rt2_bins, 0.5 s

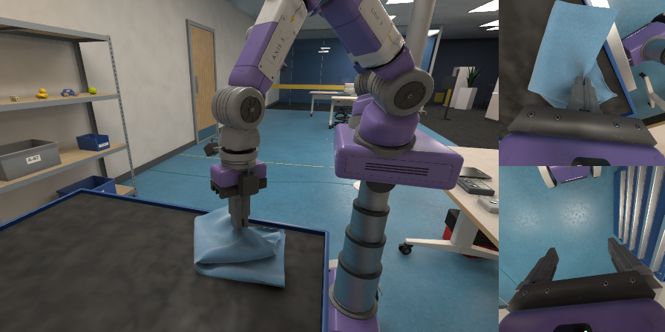R 428 34 1170, 0 0 -100, 0 100 0, 94. L 334 495 1001, 0 0 -100, -67 -74 0, 4. Camera 192 892 1277, 28 -90 -35, -95 -30 0

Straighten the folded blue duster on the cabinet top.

0 128 128 128 128 128 128 0 126 132 135 128 128 93 240
